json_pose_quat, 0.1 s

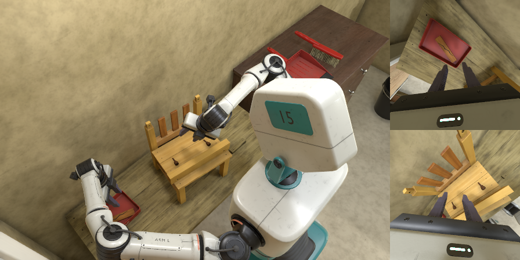R 459 -5 306, 47 2 -88, -76 -50 -42, 48. L 531 331 153, -8 -13 -99, 69 -72 3, 46. Base. Camera -40 453 1321, 40 -40 -82, -72 -70 -1
{"right": {"position": [0.459, -0.005, 0.306], "rotation": [0.131, -0.842, 0.481, -0.207], "gripper": 0.048}, "left": {"position": [0.531, 0.331, 0.153], "rotation": [0.042, 0.925, 0.373, -0.063], "gripper": 0.046}, "base": [0.000, 0.000, 0.000]}

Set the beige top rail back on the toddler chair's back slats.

{"right": {"position": [0.442, 0.001, 0.296], "rotation": [0.170, -0.808, 0.554, -0.106]}, "left": {"position": [0.527, 0.305, 0.177], "rotation": [0.031, 0.952, 0.299, -0.051]}}
